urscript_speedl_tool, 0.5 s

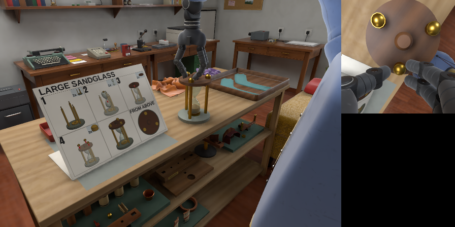R 82 266 919, 0 100 0, 94 0 -35, 25, tips 0 -25 176, 15 22 178, -15 23 178. Base. Camera 493, 0 44 90, 100 1 0

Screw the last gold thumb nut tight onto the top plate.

speedl(in_tool([-0.006, 0.004, -0.001, 0.00, -0.01, -1.85]), a=5)
rq_move(214)
set_thumb([0.000, 0.000, 0.000])
set_index([0.000, 0.000, 0.000])
set_middle([0.000, 0.000, 0.000])
set_base([0.000, 0.000, 0.000])
